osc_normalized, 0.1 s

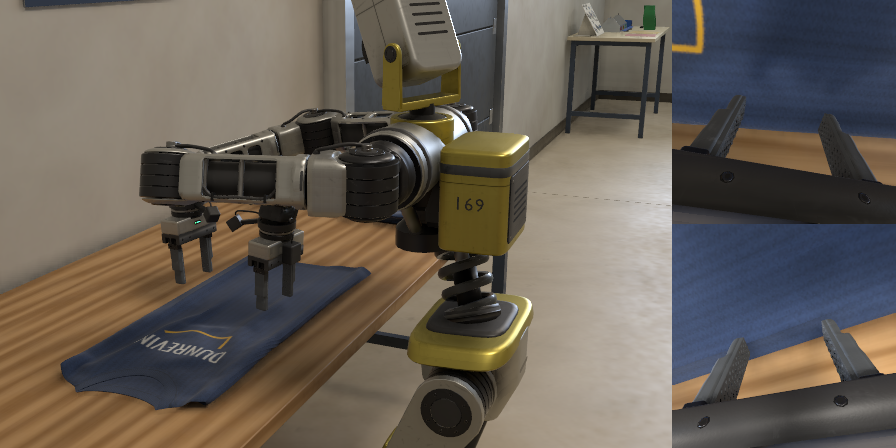R 534 -57 868, -6 1 -100, 16 99 0, 70. L 318 4 869, 7 -1 -100, -15 -99 0, 70. Base. Camera -386 1328 1457, 38 -88 -29, -92 -40 -1

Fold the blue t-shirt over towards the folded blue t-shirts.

[-0.002, 0.040, -0.012, -0.001, -0.001, 0.048, -0.27, -0.017, -0.037, -0.014, 0.002, -0.008, 0.049, -0.28, 0.000, 0.000, 0.000]
